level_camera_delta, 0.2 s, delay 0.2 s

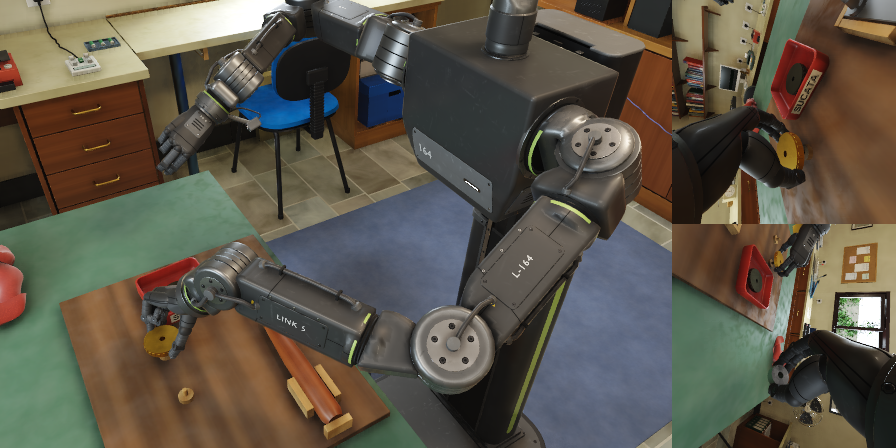R -299 571 894, -68 72 14, -21 0 -98, 21, tips 13 22 104, 20 56 106, 5 55 105, -8 36 47, -18 35 43. L -249 674 566, -38 88 -30, 62 0 -78, 48, tips 13 -9 105, 20 -69 105, 6 -69 105, -8 -35 48, -18 -35 43. Base. Camera 723, 1 62 78, 100 -1 0

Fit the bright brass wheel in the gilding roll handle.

R500500500500500500485t501510497i499493498m499497499r500500500l500499501 L537448543500509500485t500482497i499509499m500510498r500499499l500499499 B500500500
